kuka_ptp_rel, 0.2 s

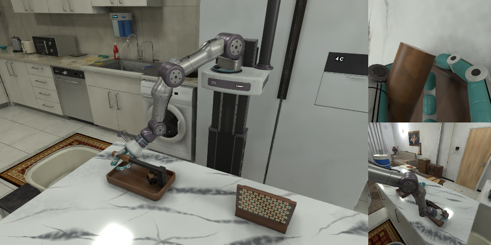R joints 34 102 68 -46 164, 512 -300 51, 69 -47 -56, -60 7 -80, 19, tips 0 -18 124, 14 8 123, -13 8 123. Torso joints 928. Camera 1070 287 626, -80 -39 -45, -44 90 0

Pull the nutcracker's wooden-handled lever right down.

PTP_REL {A1 -0.02, A2 -0.78, A3 1.52, A4 -0.96, A5 -0.47}
GRIP(3.8)
SET_index({index_x 1.8, index_y 1.1, index_z 0.0})
SET_middle({middle_x -1.9, middle_y 1.1, middle_z 0.0})
